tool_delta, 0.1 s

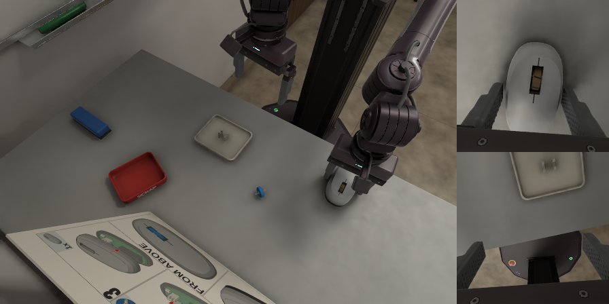R 64 445 451, 0 100 0, -73 0 68, 110. L 253 573 281, 0 100 0, -86 0 52, 66. Camera 595, -1 85 53, 100 1 0

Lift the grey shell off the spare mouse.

R500500500500500500500 L500499500500500500460
